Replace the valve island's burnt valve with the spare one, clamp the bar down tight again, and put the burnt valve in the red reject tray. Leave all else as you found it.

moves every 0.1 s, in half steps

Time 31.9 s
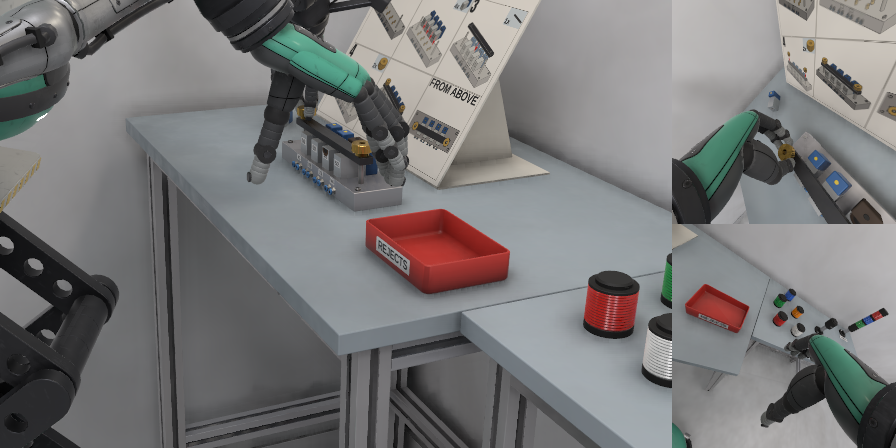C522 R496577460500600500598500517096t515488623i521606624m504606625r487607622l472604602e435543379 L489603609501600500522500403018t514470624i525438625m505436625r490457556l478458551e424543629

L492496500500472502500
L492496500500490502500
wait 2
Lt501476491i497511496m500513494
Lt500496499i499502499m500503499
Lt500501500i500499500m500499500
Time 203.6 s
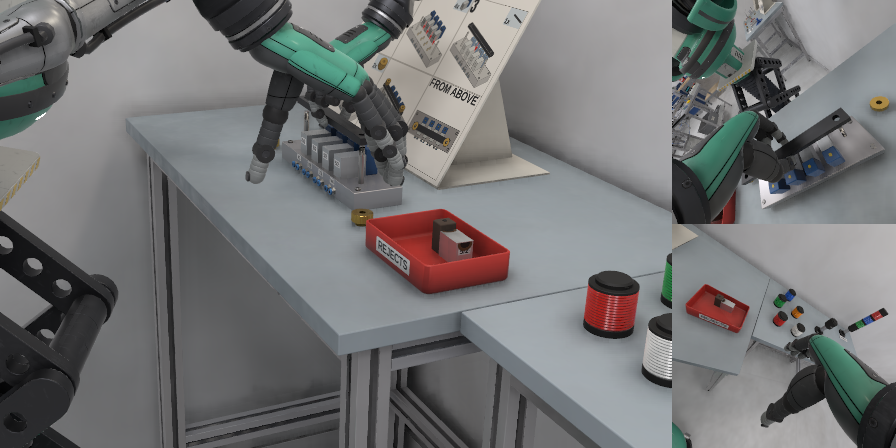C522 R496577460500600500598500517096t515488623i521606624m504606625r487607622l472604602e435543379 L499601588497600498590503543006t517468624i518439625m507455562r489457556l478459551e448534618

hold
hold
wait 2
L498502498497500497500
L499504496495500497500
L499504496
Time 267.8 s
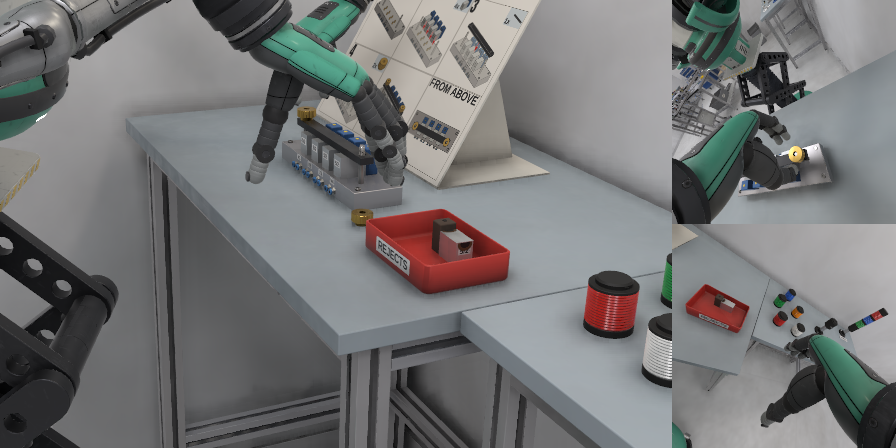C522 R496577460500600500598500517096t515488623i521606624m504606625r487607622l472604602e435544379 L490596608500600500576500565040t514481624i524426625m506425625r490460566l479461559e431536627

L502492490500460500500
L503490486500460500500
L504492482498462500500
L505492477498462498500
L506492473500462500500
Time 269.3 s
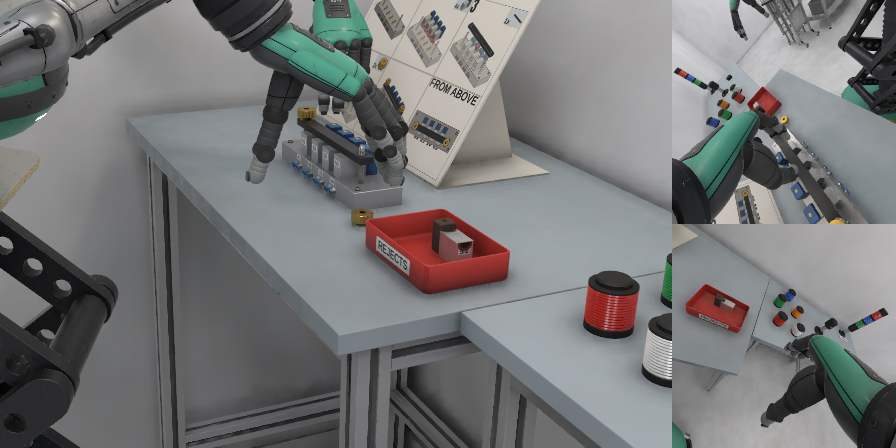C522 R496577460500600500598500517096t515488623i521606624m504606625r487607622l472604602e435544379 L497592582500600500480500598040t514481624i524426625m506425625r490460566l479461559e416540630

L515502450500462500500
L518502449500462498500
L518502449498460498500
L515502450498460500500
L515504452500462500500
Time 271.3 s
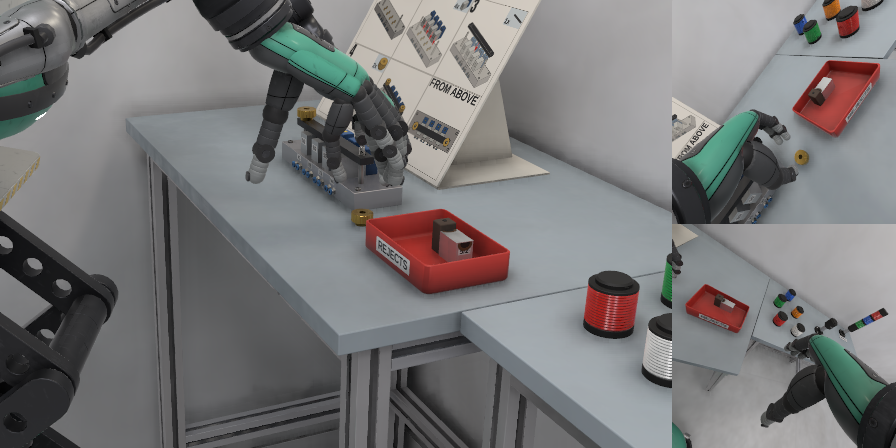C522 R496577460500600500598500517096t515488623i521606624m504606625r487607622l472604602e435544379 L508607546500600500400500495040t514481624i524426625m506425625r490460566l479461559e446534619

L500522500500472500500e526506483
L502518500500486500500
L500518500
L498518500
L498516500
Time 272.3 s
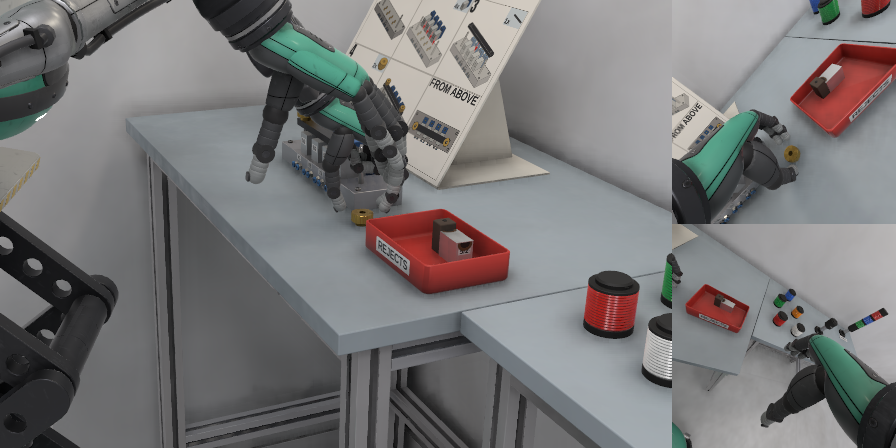C522 R496577460500600500598500517096t515488623i521606624m504606625r487607622l472604602e435544379 L508616546500600500402500482040t514481624i524426625m506425625r490460566l479461559e451537616

hold
hold
L498506498i500501500
L498514498t501495500i500503500m500502500
L498518500t501498500i500502500
L498516500t501496500i500502500
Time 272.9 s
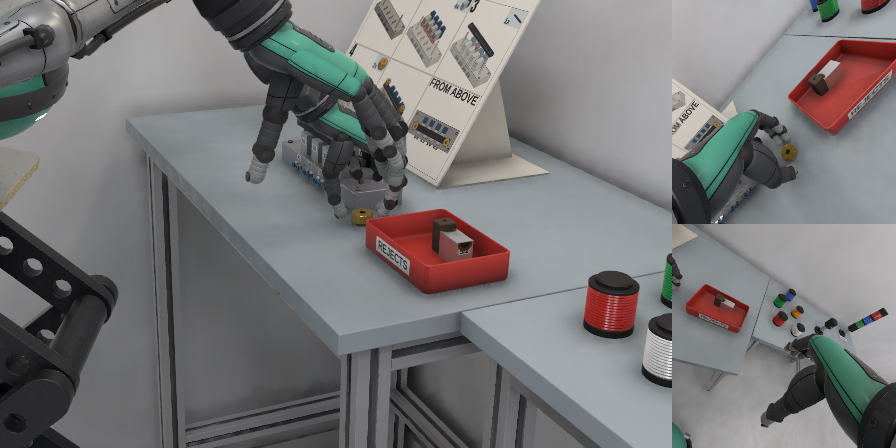C522 R496577460500600500598500517096t515488623i521606624m504606625r487607622l472604602e435544379 L508618546500600500402500482036t515478624i524428625m506427625r490460566l479461559e452539615

L498510500t500501500i500499500
hold
L500500500i500499500
Lt500498500i500503500m500502500
Lt500496500i500505500m500504500
Li500505500m500504500
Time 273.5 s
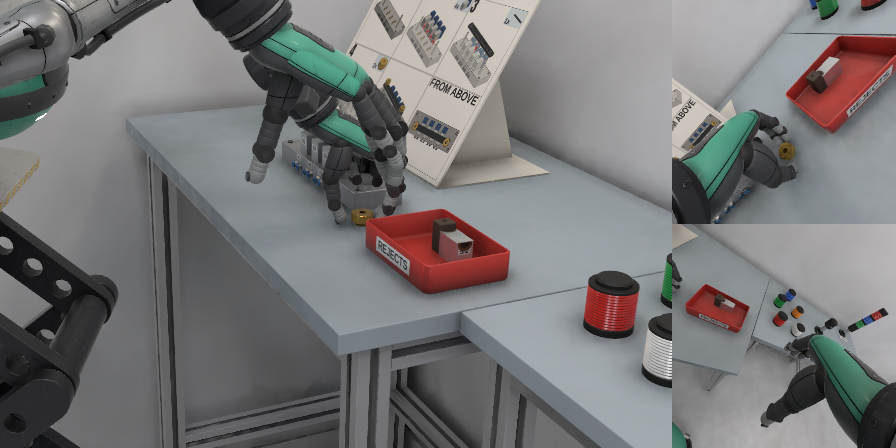C522 R496577460500600500598500517096t515488623i521606624m504606625r487607622l472604602e435544379 L508620546500600500402500482033t515477624i524430625m506429625r490460566l479461559e452539615

Lt500496500i500505500m500504500
Lt500497500i500505500m500504500
Lt500497500i500505500m500504500
Lt500497500i500506500m500504500
Lt500501500i500500499m500504500
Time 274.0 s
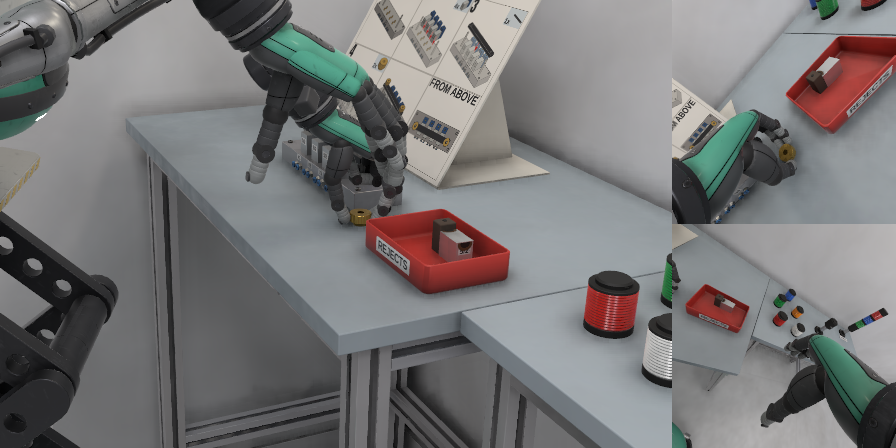C522 R496577460500600500598500517096t515488623i521606624m504606625r487607622l472604602e435544379 L508620546500600500402500482023t515474624i524436626m506435625r490460566l479461559e452539615

Lt500498500i500502499m500501500
Lt501491498i499505499m500502499r500500499l500500499
Lt501484496i499508498m500504498r500500497l501500497
Lt501487497i499506499
Lt501487497i499507498m500505498r500500497
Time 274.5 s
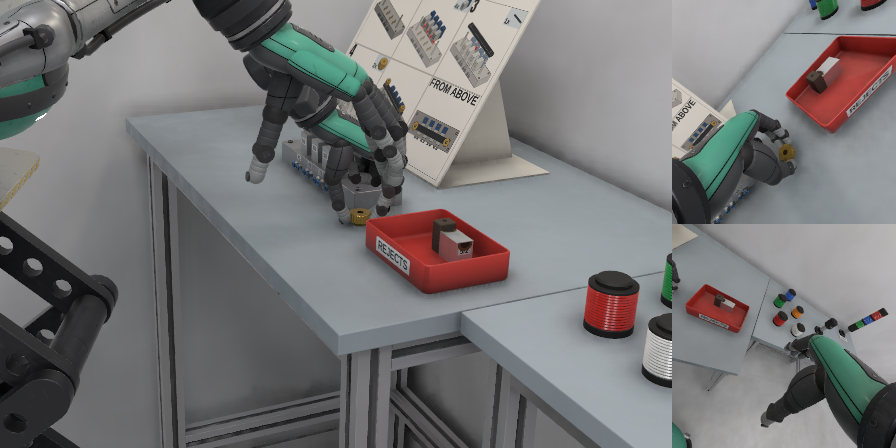C522 R496577460500600500598500517096t515488623i521606624m504606625r487607622l472604602e435544379 L508620546500600500402500482021t515472624i524437626m506436625r490460564l479461557e452539615

Lm500506498r500500497l501500498
Li499508498l500500498
Lr500500497l500500498
Lr500500497l500500498
hold
L500494500r500499497l500499498
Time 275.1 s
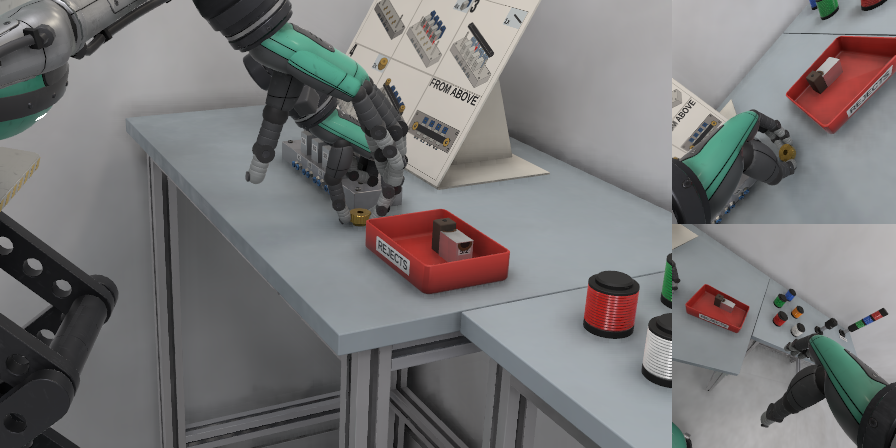C522 R496577460500600500598500517096t515488623i521606624m504606625r487607622l472604602e435544379 L508620546500600500402500482021t515472624i524437626m507436625r490460559l479461553e452539615

L500490500
L500486500
L500484500500498500500
L500482500500486500500t502487497r500499499l500499499e510486490
L500480500500472500500
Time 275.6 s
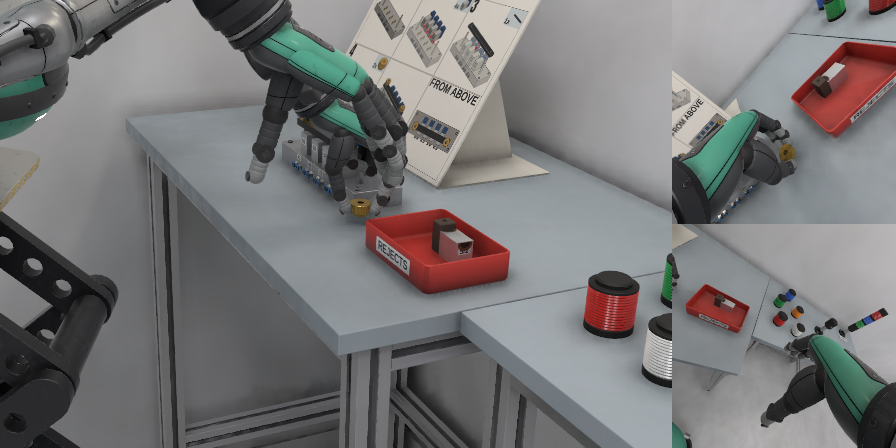C522 R496577460500600500598500517096t515488623i521606624m504606625r487607622l472604602e435544379 L508616546500600500403500475021t515472624i524437626m507436625r490459557l478459552e452538615

L500476500500464500500t502486496l500499499
L500472500500460500500t502485496m499506498r499498499
L500470500502460500500t502483495i498509497m499507497
L502466500502460500500t502483495
L503462503500460500500
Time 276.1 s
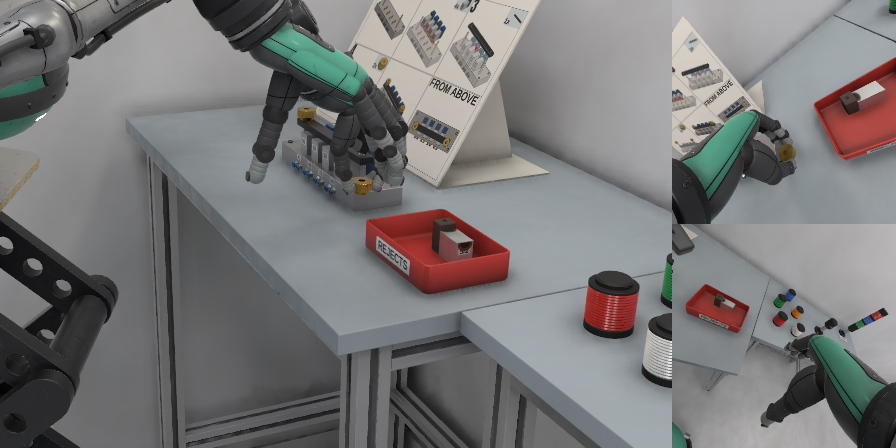C522 R496577460500600500598500517096t515488623i521606624m504606625r487607622l472604602e435544379 L508608546500600500418500443020t515472624i524437626m506436625r490457556l478459551e458536610

L505460507500460500500e517484481
L504460511500460500500e515482481
L503462513502460500500
L501466523502460502500
L499470531500460502500
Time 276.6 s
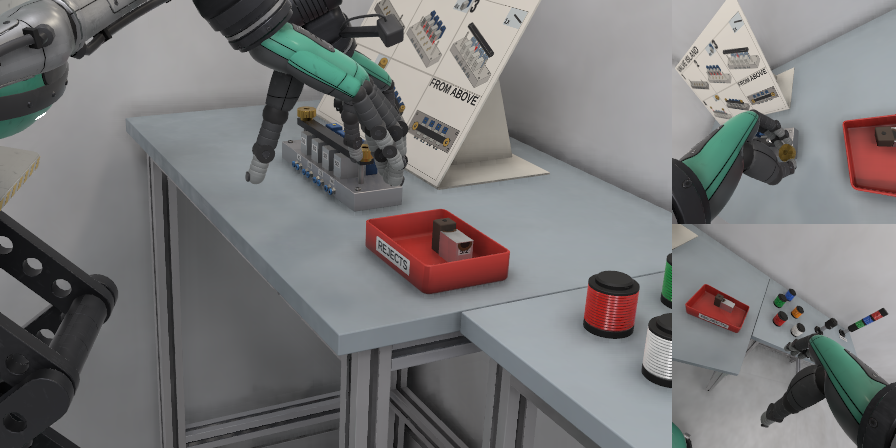C522 R496577460500600500598500517096t515488623i521606624m504606625r487607622l472604602e435543379 L509599551500600500444500417020t515472624i524437626m506436625r490457556l478459551e461533606

L500478537500460500500
L500488539500462500500
L500496539500462500500e498492500
L500500537500460500500e498478498
L501500533502460500500e502468492
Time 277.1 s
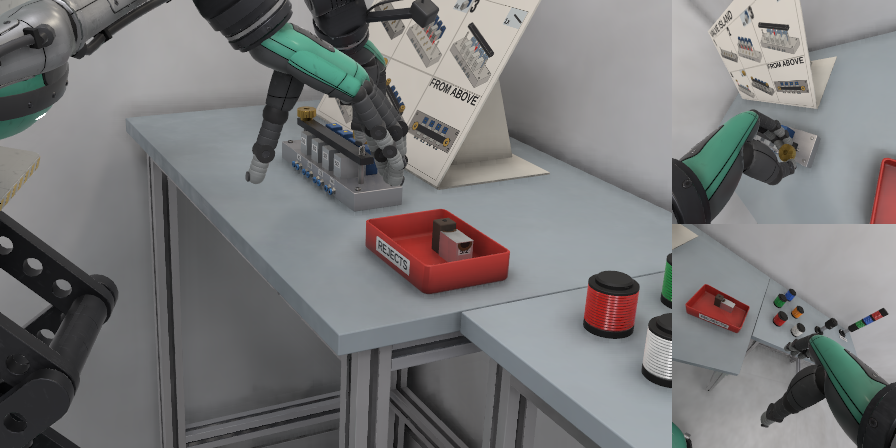C522 R496577460500600500598500517096t515488623i521606624m504606625r487607622l472604602e435544379 L508597560500600500477500403020t515472624i524437626m506436625r490457556l478459551e460531607

L500502529502460500500e504478491
L499502524500460500500e507490489
L498502520500460500500e507484487
L498504516500462500500e507488489
L502506511500466500500
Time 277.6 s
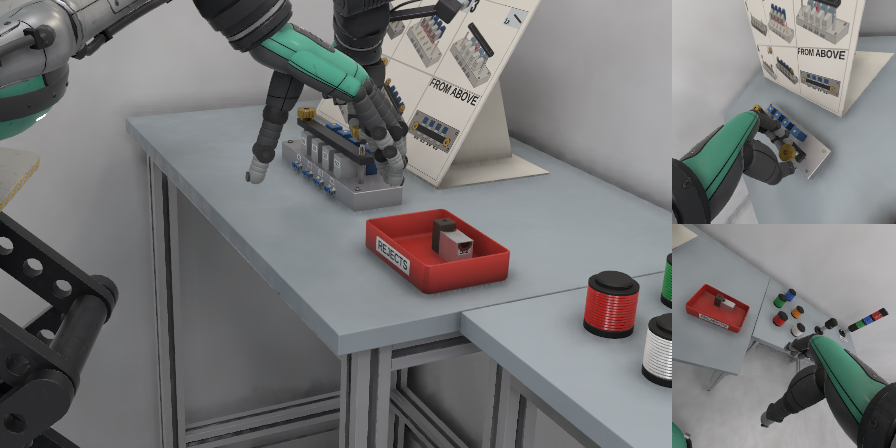C522 R496577460500600500598500517096t515488623i521606624m504606625r487607622l472604602e435544379 L508598566500600500512500401020t515472624i524437626m506436625r490457556l478459551e461526604

L502508509500480502500
L500508508
hold
hold
L500500500
hold
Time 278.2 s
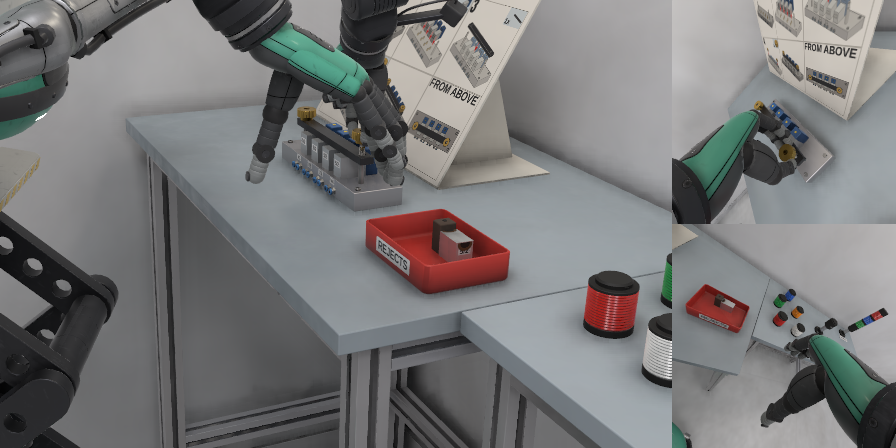C522 R496577460500600500598500517096t515488623i521606624m504606625r487607622l472604602e435544379 L508599567500600500518500402020t515472624i524437626m506436625r490457556l478459551e462527604

hold
hold
L498502500
L498506500
L500508500
L500506500
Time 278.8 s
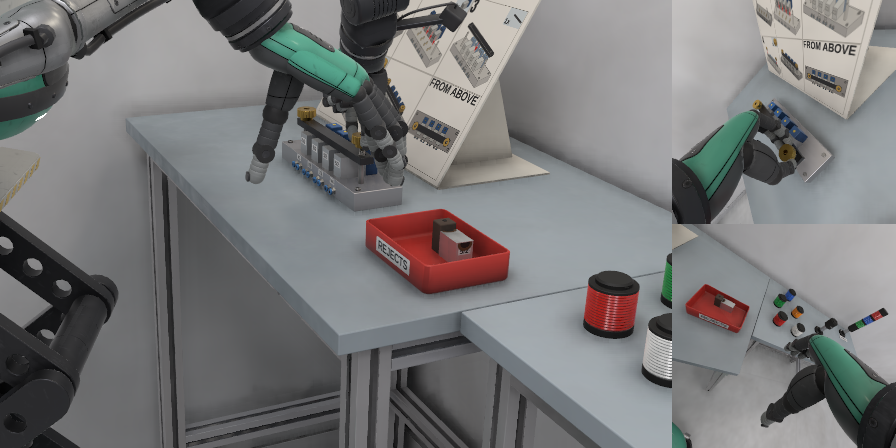C522 R496577460500600500598500517096t515488623i521606624m504606625r487607622l472604602e435544379 L508601567500600500518500402020t515472624i524437626m506436625r490457556l478459551e462528604

L500506500
L500506500
L500506500
hold
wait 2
L500502500
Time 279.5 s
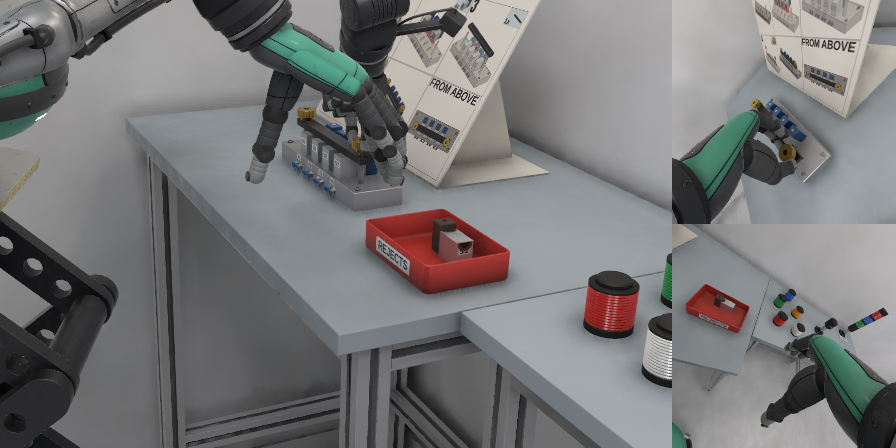C522 R496577460500600500598500517096t515488623i521606624m504606625r487607622l472604602e435544379 L508602567500600500518500402020t515472624i524437626m506436625r490457556l478459551e462529604

L500504498500504500500
L500504498500522500500
L500502498500544500500
L500502500500556500500e479490522
L500504500500558500500
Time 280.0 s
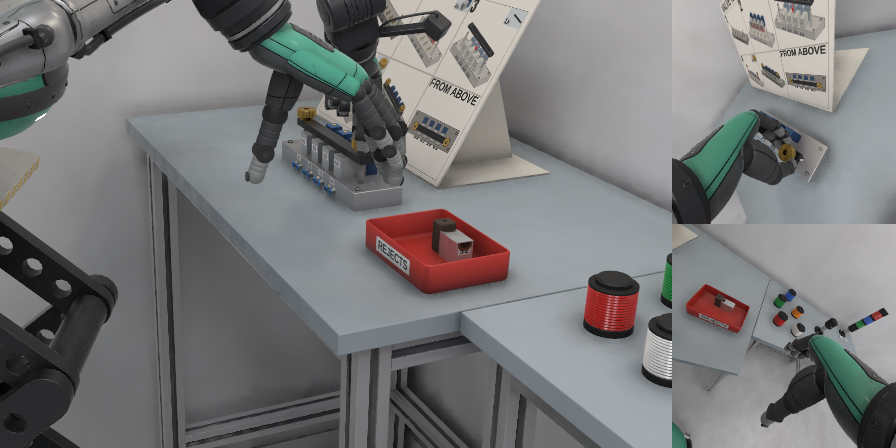C522 R496577460500600500598500517096t515488623i521606624m504606625r487607622l472604602e435544379 L508602567500600500487500401020t516472624i524437626m506436625r490457556l478459551e460528607

L500504500500558500500
L500504500500560500500
L500504498500560500500e464496533
L500504498500558500500
L500504500500558500500t500483495i498510497m500506498
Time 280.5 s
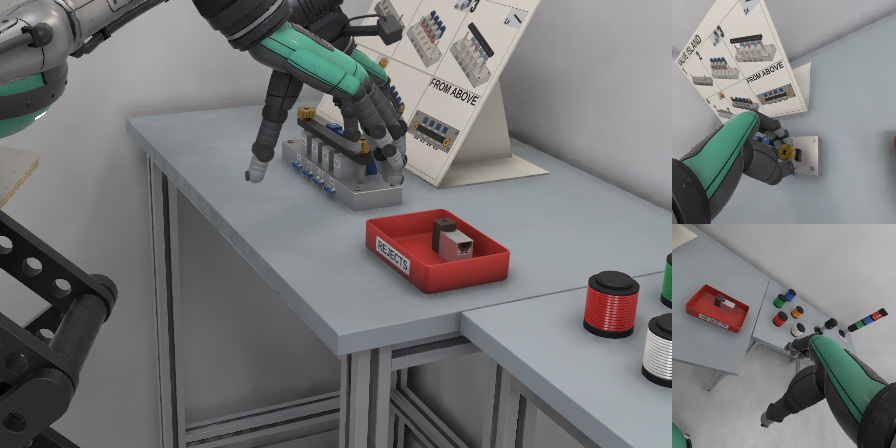C522 R496577460500600500598500517096t515488623i521606624m504606625r487607622l472604602e435543379 L508602567500600501439501420020t516472624i524437625m506436625r490457556l478459551e451527614

L500504500498560500500
L500504500498560500500e444524541
L500504500500558500500
L500504500500558500500
L500504500500558500500e440532532
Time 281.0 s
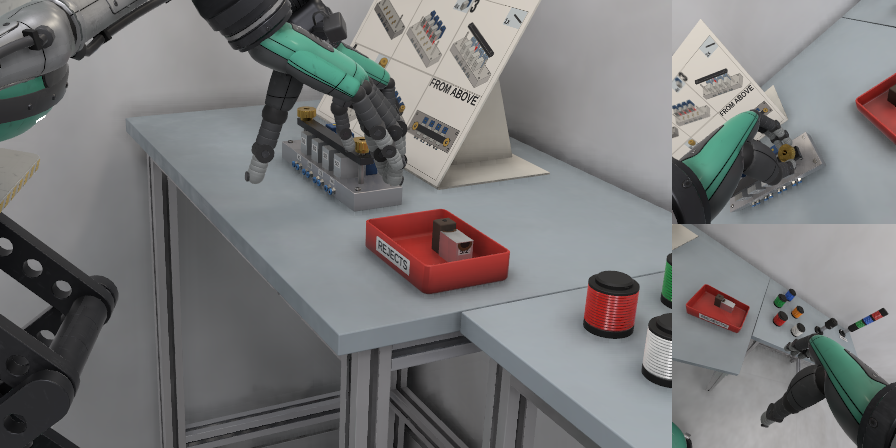C522 R496577460500600500598500517096t515488623i521606624m504606625r487607622l472604602e435544379 L508602567500600500408500462020t514472624i523437625m506436625r490457556l478459551e438532624

L500504500500558500500
L500504500500560500500
L500504500500560500500
L500504500498558500500
L500506500498558500500
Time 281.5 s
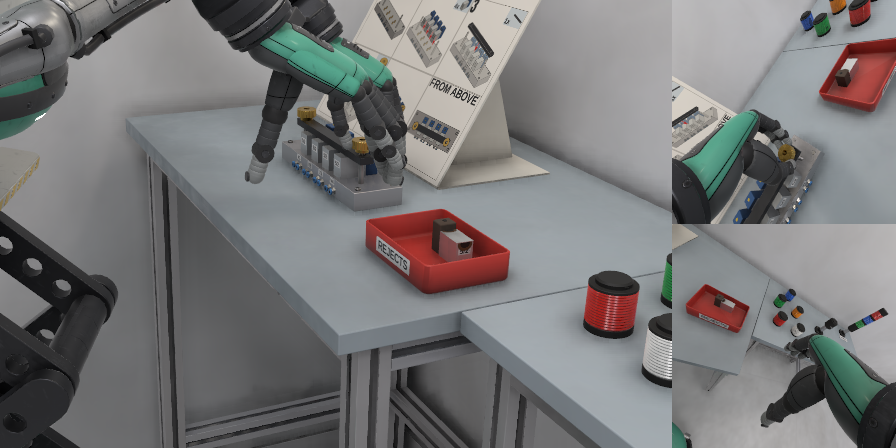C522 R496577460500600500598500517096t515488623i521606624m504606625r487607622l472604602e435544379 L508602567500600500401500513020t514472624i523438625m506436625r490457556l478459551e425537629

L500506502500560500500
L500504502500560500500
L500506500500558502500
L500506502500558502500
L500504502500558500500
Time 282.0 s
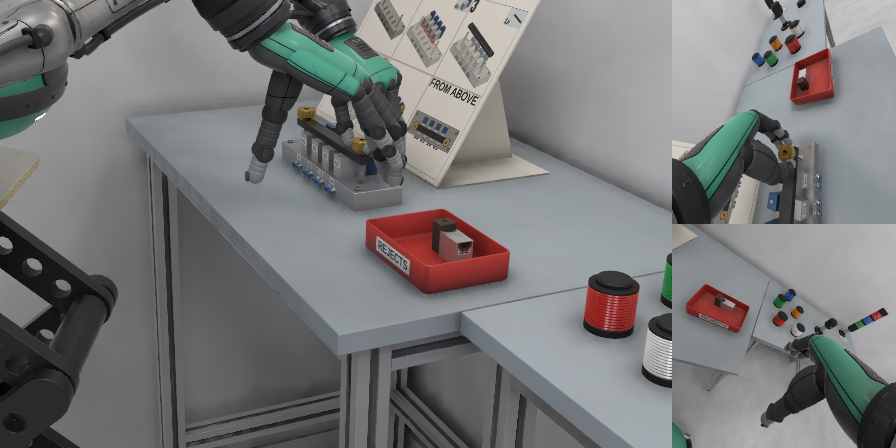C522 R496577460500600500598500517096t515488623i521606624m504606625r487607622l472604602e435544379 L508602567500600501421500561020t514472624i523437625m506436625r490457556l478459551e422539629

L500504502500558500500
L500504502500558500500
L500504502498558502500e533488491
L500506500500560502500
L500504500500560500500
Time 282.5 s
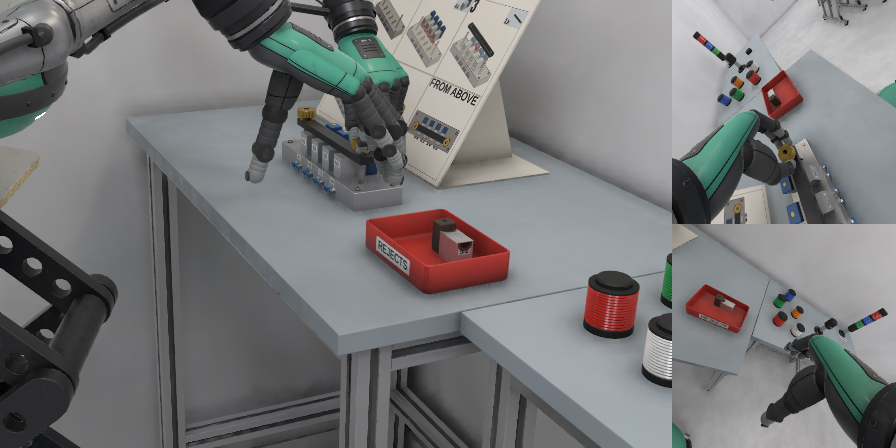C522 R496577460500600500598500517096t515488623i521606624m504606625r487607622l472604602e435543379 L508602567500600501462500592020t515472624i523438625m506437625r490457556l478459551e428537628

L500504500500558500500
L500504500500558500500
L502504500500560500500e552492477
L502504500500560502500
L502504500500558502500
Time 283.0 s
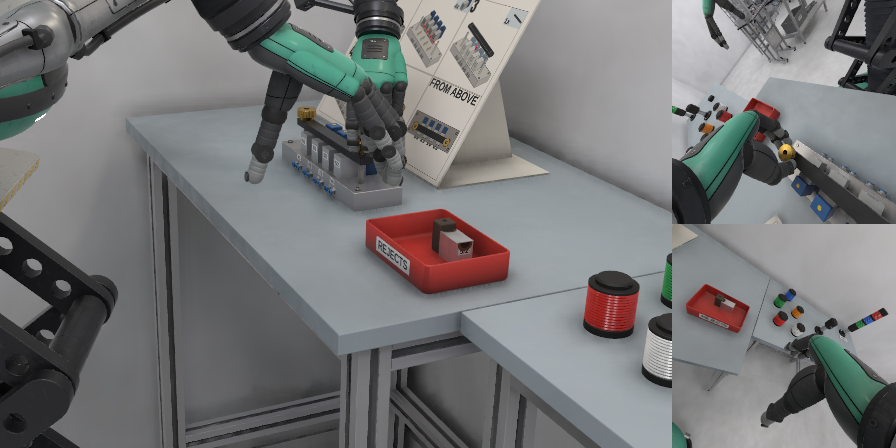C522 R496577460500600500598500517096t515488623i521606624m504606625r487607622l472604602e435544379 L508602567500600500513500599020t515472624i523437625m506437625r490457556l478459551e440535623

L500504500500558500500
L500504500500558500500
L502504500500560500500e549494466
L502504500502560500500
L502504500502558500500
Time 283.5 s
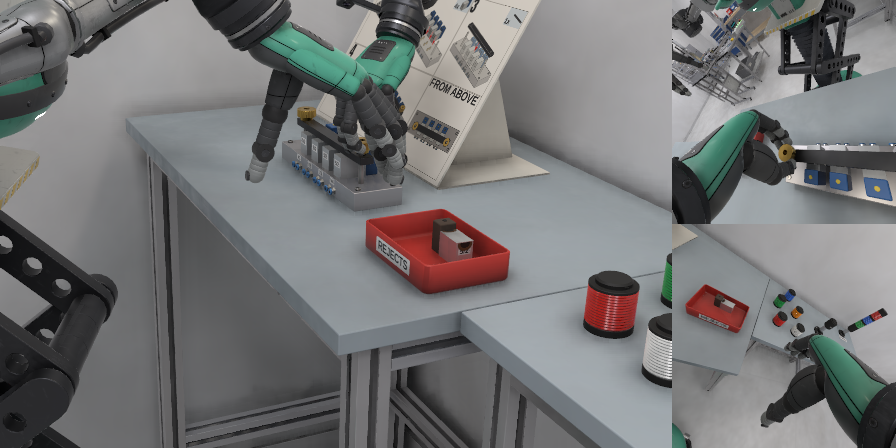C522 R496577460500600500598500517096t515488623i521606624m504606625r487607622l472604602e435543379 L508602567501600500561500579020t515472624i523437625m506436625r490457556l478459551e451534616

L502506500502558500500
L502504498500560500500
L502504498500560500500e536498465
L502506498500558500500
L500506498502558500500e531484464
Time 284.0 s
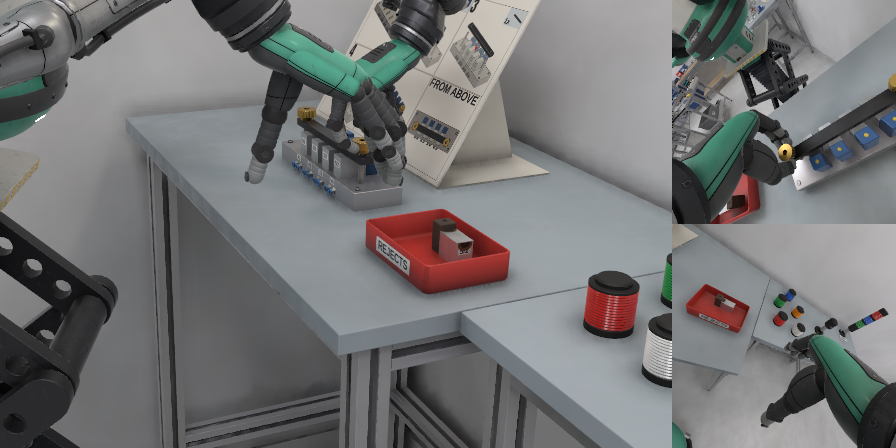C522 R496577460500600500598500517096t515488623i521606624m504606625r487607622l472604602e435544379 L508602567500600499592500539020t515472624i523437626m506437625r490457556l478459551e460534608

L500504498502558500500
L502504498502560500500
L502506500500560500500
L502506498500560500500e517496477
L500506498500558500500
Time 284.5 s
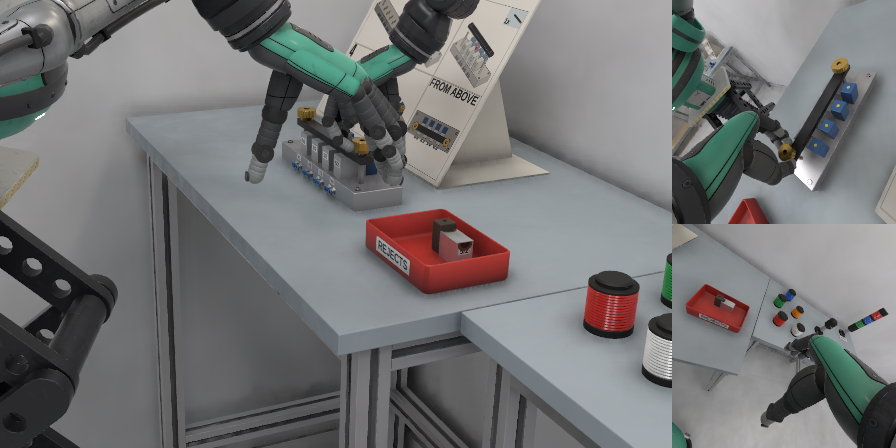C522 R496577460500600500598500517096t515488623i521606624m504606625r487607622l472604602e435544379 L508603567500600500599500487020t515472624i523437626m506436625r490457556l478459551e465532601

L500504498502554500500
L502504498500536500500
hold
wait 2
L500506498t500491498i500505499m500503499
Lt500501500i500501500m500501500
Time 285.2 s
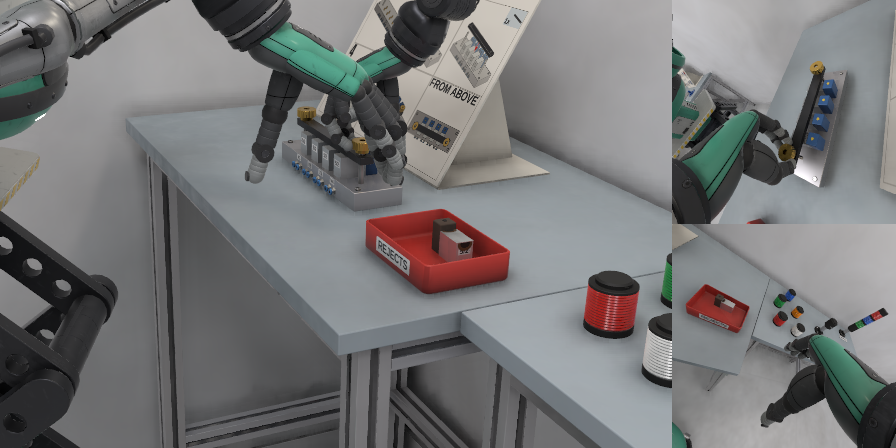C522 R496577460500600500598500517096t515488623i521606624m504606625r487607622l472604602e435544379 L508603567500600500594500467021t515472624i524437626m506436625r490457556l478459551e466531600

Li500499500m500499500
Lt500502500i499498500m500498500
Lt500502500i499498500m500498500
Lt500503500i500498500m500497500
Lt500504500i500493499m500495500r500501504l500500502
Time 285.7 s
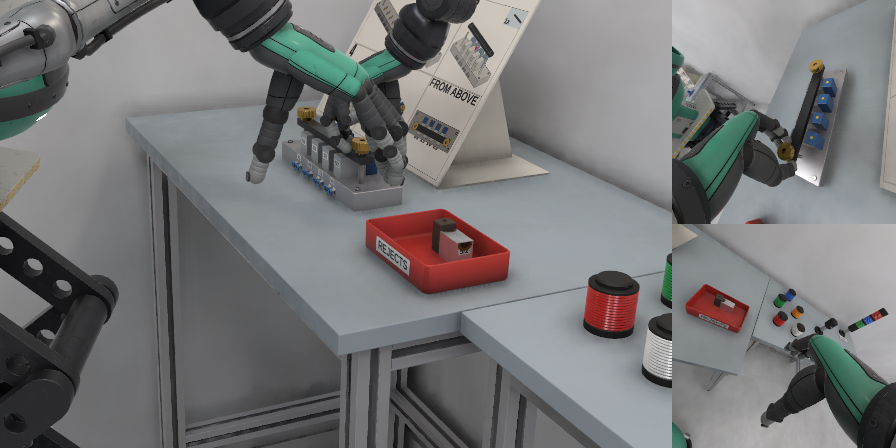C522 R496577460500600500598500517096t515488623i521606624m504606625r487607622l472604602e435544379 L508603567500600500594500467028t515475624i523433626m506433625r490457556l478459551e466531599

Li500493499l500501503
Li500495499r500502507l501502506
Li500499500r500500504
L500500500500480500500i500501500r500499503l500500503e500498500
L500498500500442500500r500500502l500500502
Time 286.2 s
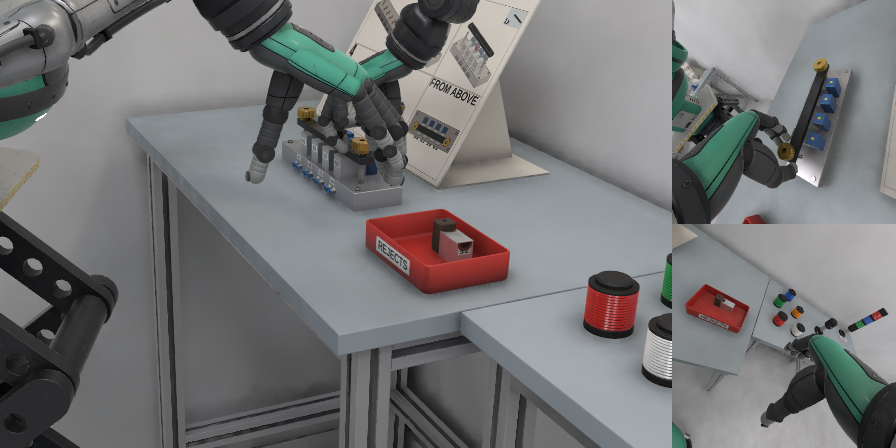C522 R496577460500600500598500517096t515488623i521606624m504606625r487607622l472604602e435544379 L508603567500600500597500476035t515478624i523428625m506429625r490458563l478460557e466531599

L500498502500414500500e485508523
L497500503500404500500l501501502
L500498502500404500500r500501501e466506542
L500498502500404500500
L498498502498402500500r500501501e451504553
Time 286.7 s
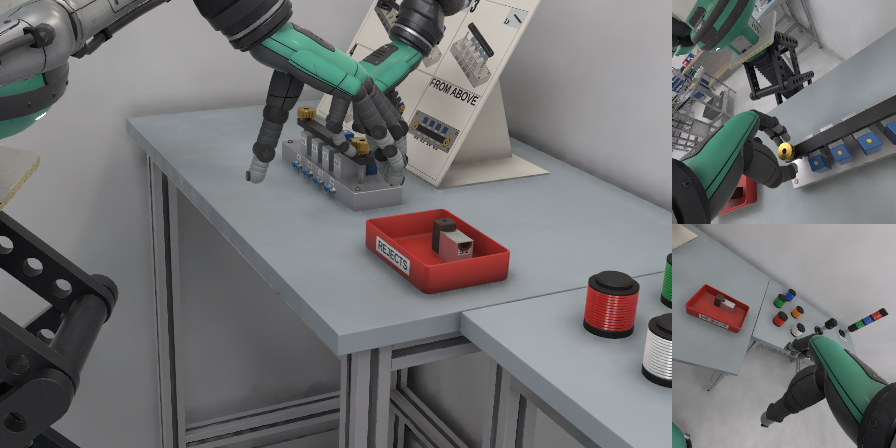C522 R496577460500600500598500517096t515488623i521606624m504606625r487607622l472604602e435543379 L508603567500600501582500558035t515478624i523428625m506429625r490459565l479461559e459533608

L498500502498402500500r500500501
L498498502498404500500r500500501
L498498502498404500500e429504554
L498498500498402498500
L498498500500402498500
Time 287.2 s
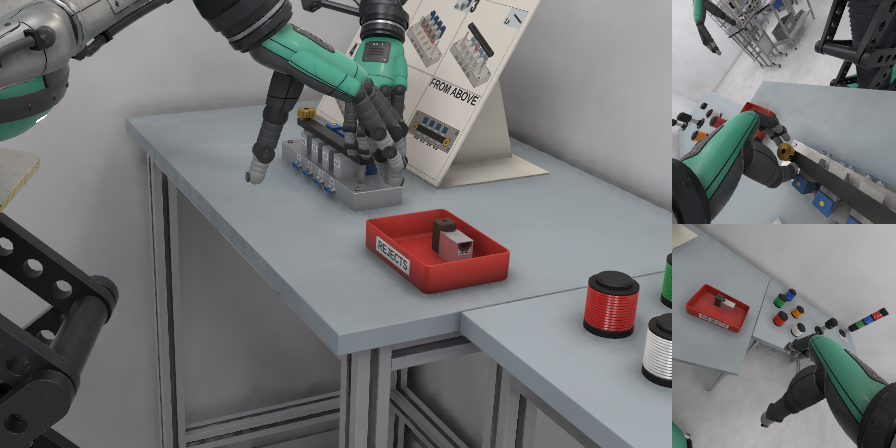C522 R496577460500600500598500517096t515488623i521606624m504606625r487607622l472604602e435544379 L508603567500600501508499600035t515478624i523428625m506429625r490460566l479461559e442534622

L498498500500404498500e422504538
L500498500500404498500
L498498498498406498500
L498500498498410498500
L500498498498414498500
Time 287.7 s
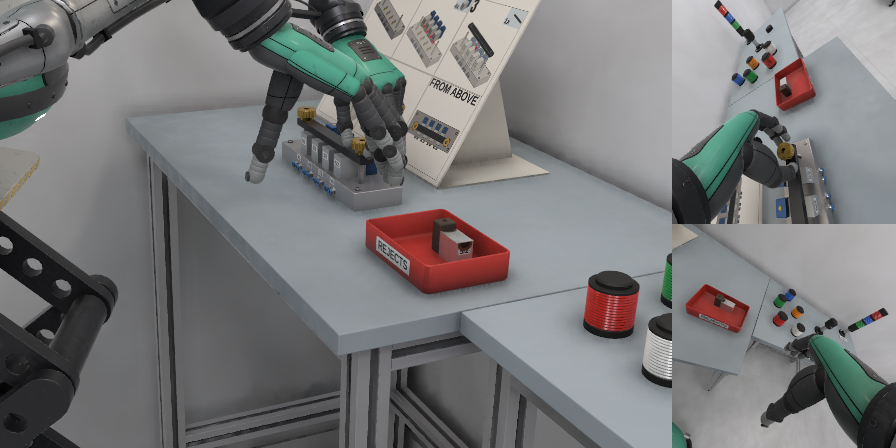C522 R496577460500600500598500517096t515488623i521606624m504606625r487607622l472604602e435544379 L508603567499600501431499572035t515478624i523428625m506429625r490460566l479461559e424537629

L500498498500416498500
L498498498500416500500
L498498498500414500500
L500498500500410498500
L502498500502406498500
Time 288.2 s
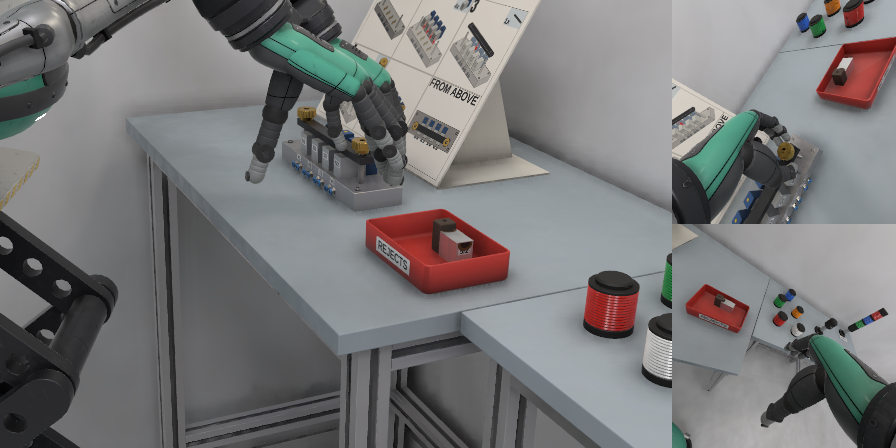C522 R496577460500600500598500517096t515488623i521606624m504606625r487607622l472604602e435544379 L508603567500600499400500502035t515478624i523428625m506429625r490460566l479461559e423538629

L502498498502404498500
L502500498502404500500
L502500498502404500500
L500498498502402500500
L500498500502402502500e589488440
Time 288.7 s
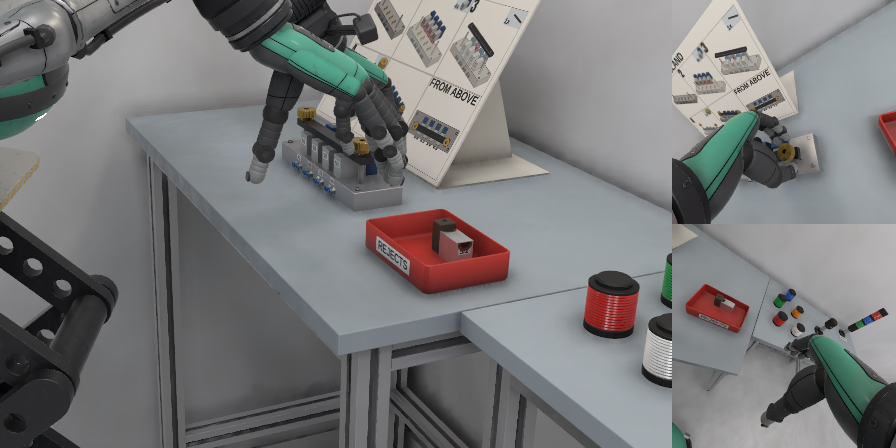C522 R496577460500600500598500517096t515488623i521606624m504606625r487607622l472604602e435544379 L508603567501600499434500425035t515478624i523428625m506429625r490460566l479461559e445534620

L500500500502404502500
L500498500502404502500e569496440
L498500500502402502500
L498498500502406502500e549486445
L498500500502436502500
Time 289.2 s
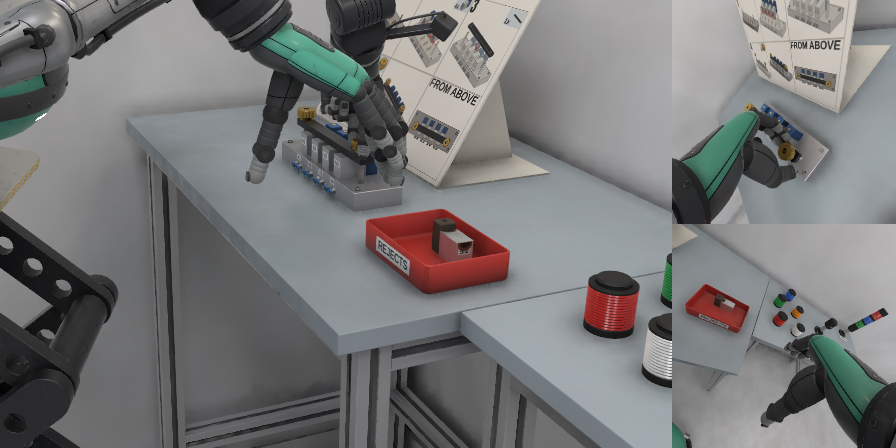C522 R496577460500600500598500517096t515488623i521606624m504606625r487607622l472604602e435544379 L508603567501600500512500401035t515478624i523428625m506429625r490460566l479461559e461532606

L500496500502472502500e515484479
hold
Lt500499500m500501500
L500500500500500500500t500496500i500504500m500504500
hold
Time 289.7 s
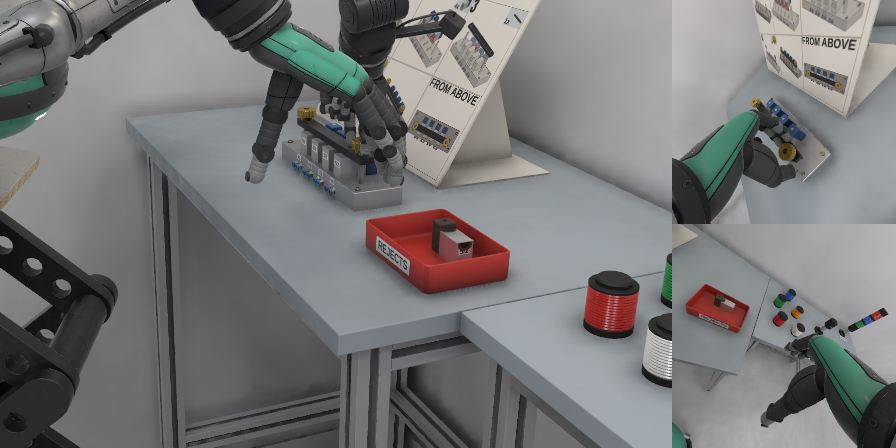C522 R496577460500600500598500517096t515488623i521606624m504606625r487607622l472604602e435544379 L508603567500600500518500402031t515476624i523430625m506431625r490460566l479461559e463530604

L500498500t500496500m500504500
Lt500497500i500504500m500504500
Lt500497500m500504500
Lt500497500i500504500m500504500
Lt500499500i501500500m500501500
Lt500491498i500503499m500504498r500500499l500500499
Lt501483495i499507498m500507497r500500497l501500497
L500500500500502500500t502479493i498509497m500510496
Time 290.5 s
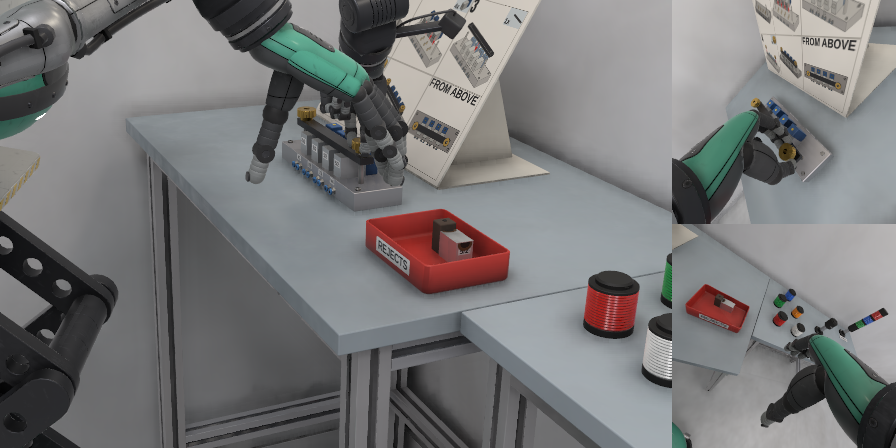C522 R496577460500600500598500517096t515488623i521606624m504606625r487607622l472604602e435544379 L508602567500600500518500402022t515471624i524435625m506435625r490460565l479461558e463530604

L500500500500522500500r500500497
L500500500500546500500i499510497m500511496r500500497l501499497
L500500500500562500500
L500500500500566500500r500500497
L500500500500566500500m500510496r500499497l500500498e466490531
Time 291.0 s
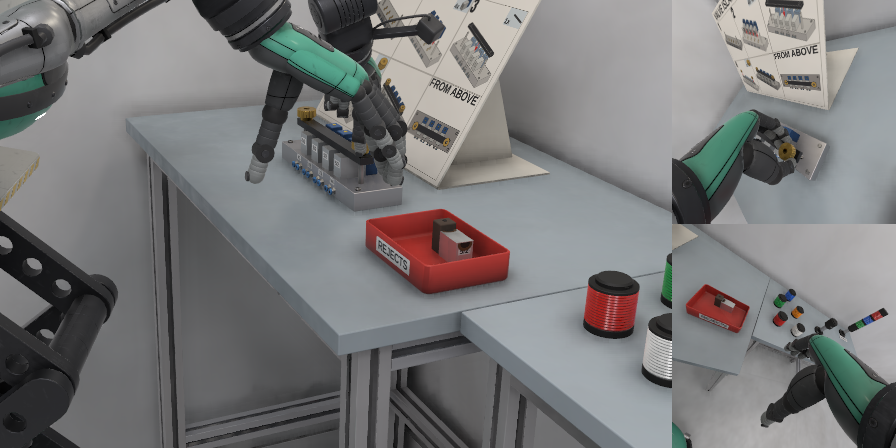C522 R496577460500600500598500517096t515488623i521606624m504606625r487607622l472604602e435544379 L508603567500600500478500402020t516471624i524435625m506436625r490460560l479460554e458529609

L500500500500564500500
L500498500498564500500
L500500500498566500500r500499498l500499499
L500500500500566498500
L500500500500564498500
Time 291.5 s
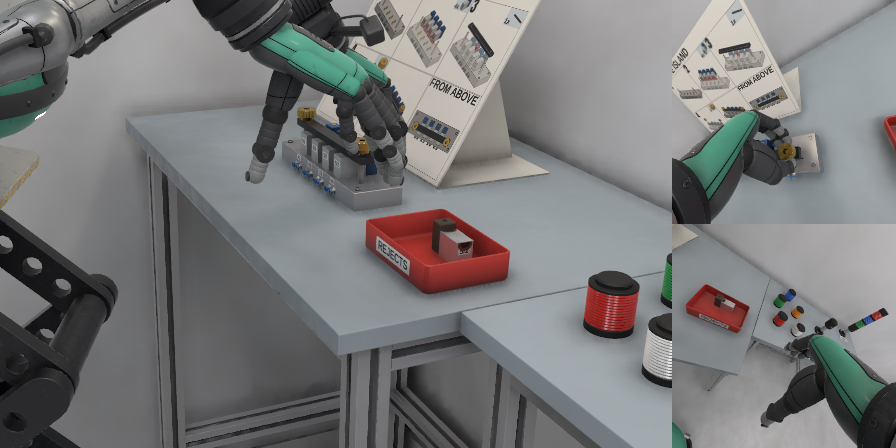C522 R496577460500600500598500517096t515488623i521606624m504606625r487607622l472604602e435543379 L508603567500600500427500431020t516471624i524436625m506436625r490458557l479460552e446530619

L500500498500564500500t501480494r499499499l500499499
L500500500500566500500
L500500500498566500500
L498500500498566500500
L498500500500566500500
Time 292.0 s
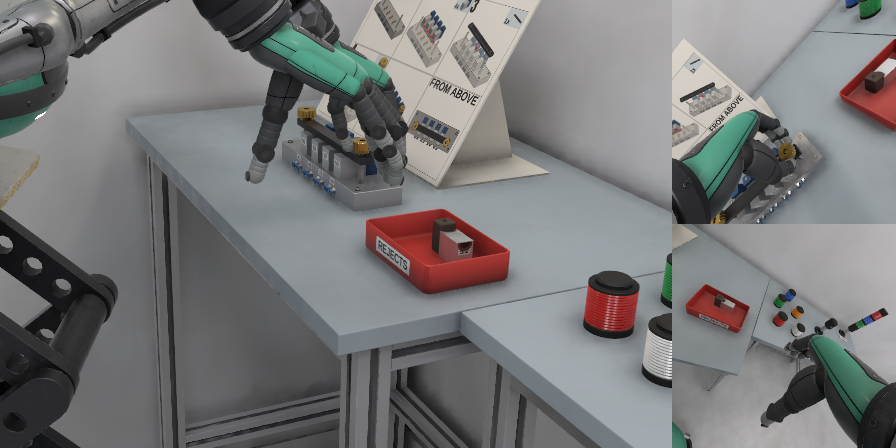C522 R496577460500600500598500517096t515488623i521606624m504606625r487607622l472604602e435543379 L508603567500600500401500484020t515471624i524436625m506436625r489458556l478459551e429535627

L500500498500566500500
L500500498500566500500
L498500500498566500500
L498500500498566500500
L498502500500566500500
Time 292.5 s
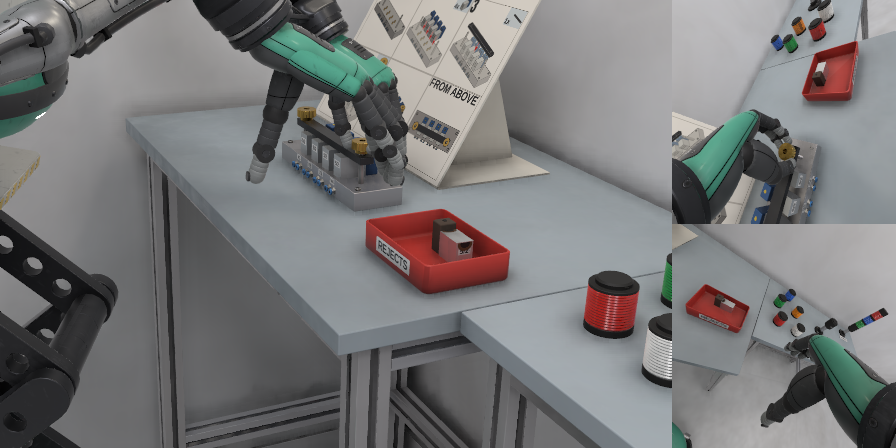C522 R496577460500600500598500517096t515488623i521606624m504606625r487607622l472604602e435543379 L508603567500600500409500542020t515471624i524436625m506436625r489458556l478459551e421538629

L498502500500566500500
L498500498500566500500
L498500498500566500500t503480493r500499499
L498500500500566500500
L498500500500566500500e541486489
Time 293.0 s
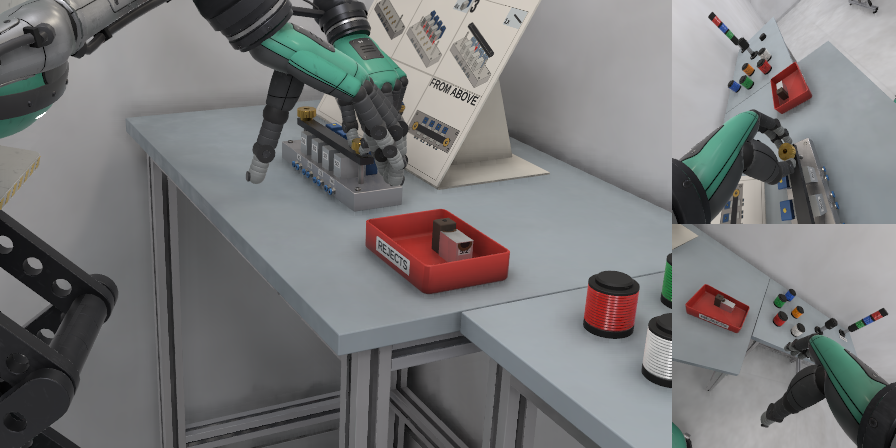C522 R496577460500600500598500517096t515488623i521606624m504606625r487607622l472604602e435543379 L508603567500600500448500585020t515471624i524436625m506436625r490457556l478459551e426537628

L498500500500566500500
L498500500500566500500
L498500500500566500500
L498500500500566500500
L498500500500566500500
